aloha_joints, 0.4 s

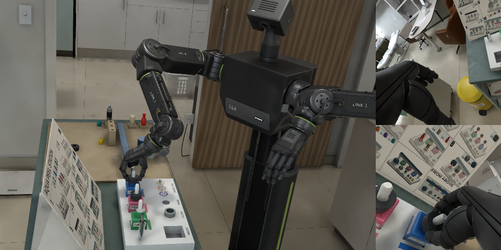R joints 105 14 -126 95 71 -79 130, 552 -91 98, 0 0 -100, 70 -71 0, 25, tips 12 19 104, 20 57 105, 5 56 105, -9 36 47, -18 35 43. L joints -3 104 16 123 85 -63 42, 453 345 289, 0 0 -100, -100 0 0, 81, tips 13 10 103, 18 -89 104, 3 -90 105, -11 -90 102, -24 -88 86. Torso joints 784. Base. Camera 1403 860 836, -69 -61 -39, -69 71 11
[-0.059, 1.824, 0.282, 2.154, 1.491, -1.101, 0.726, 1.00, 0.013, 0.010, 0.103, 0.018, -0.089, 0.104, 0.003, -0.090, 0.105, -0.011, -0.090, 0.102, -0.024, -0.088, 0.086, 1.829, 0.246, -2.193, 1.651, 1.239, -1.378, 2.269, 0.31, 0.012, 0.019, 0.104, 0.020, 0.057, 0.105, 0.005, 0.056, 0.105, -0.009, 0.036, 0.047, -0.018, 0.035, 0.043, 0.784, 0.000, 0.000, 0.000]

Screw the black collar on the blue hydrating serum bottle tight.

[-0.060, 1.824, 0.282, 2.156, 1.490, -1.100, 0.728, 1.00, 0.013, 0.010, 0.103, 0.018, -0.089, 0.104, 0.003, -0.090, 0.105, -0.011, -0.090, 0.102, -0.024, -0.088, 0.086, 1.864, 0.245, -2.239, 1.677, 1.229, -1.305, 2.229, 0.34, 0.012, 0.017, 0.104, 0.020, 0.059, 0.105, 0.005, 0.057, 0.105, -0.009, 0.035, 0.047, -0.018, 0.034, 0.044, 0.784, 0.000, 0.000, 0.000]
